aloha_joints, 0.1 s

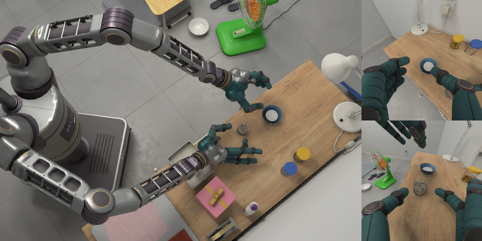R joints 28 86 38 71 85 13 -88, 995 72 63, 64 67 -37, 75 -64 14, 84, tips 0 -57 231, 37 149 219, 0 55 234, -37 153 215. L joints -6 62 -20 75 10 -7 71, 1082 246 177, 77 3 -63, -3 -99 -10, 78, tips 0 44 232, 37 -49 235, 0 -62 235, -37 -72 234. Torso joints 158. Camera 816 -450 1796, -6 31 -95, 99 14 -2
[-0.113, 1.080, -0.347, 1.302, 0.173, -0.125, 1.236, 0.39, 0.000, 0.044, 0.232, 0.037, -0.049, 0.235, 0.000, -0.062, 0.235, -0.037, -0.072, 0.234, 0.480, 1.493, 0.667, 1.245, 1.477, 0.222, -1.536, 0.42, 0.000, -0.057, 0.231, 0.037, 0.149, 0.219, 0.000, 0.055, 0.234, -0.037, 0.153, 0.215, 0.158]

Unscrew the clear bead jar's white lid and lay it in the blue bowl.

[-0.117, 1.026, -0.343, 1.361, 0.166, -0.116, 1.227, 0.39, 0.000, 0.044, 0.232, 0.037, -0.049, 0.235, 0.000, -0.062, 0.234, -0.037, -0.072, 0.234, 0.439, 1.336, 0.587, 1.356, 1.437, 0.156, -1.312, 0.42, 0.000, -0.058, 0.231, 0.037, 0.157, 0.214, 0.000, 0.055, 0.234, -0.037, 0.163, 0.207, 0.159]
